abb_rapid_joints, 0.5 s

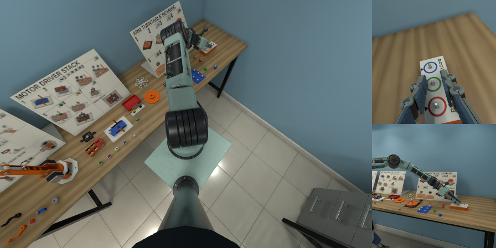R joints 42 83 -24 48 -51 25 -81, 407 -738 55, -8 -80 -60, -100 8 2, 28. Torso joints 405. Base. Camera -45 92 735, 23 -28 -93, -78 -63 0
MoveAbsJ [42.2,83.5,-24.2,48.5,-51.0,24.7,-81.1], vmax, fine, tool0;
g_MoveTo 28.1;
Set_torso [404.7];
Set_base [0.0,0.0,0.0];

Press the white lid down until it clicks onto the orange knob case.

MoveAbsJ [43.3,86.7,-23.6,44.5,-50.7,25.5,-81.7], vmax, fine, tool0;
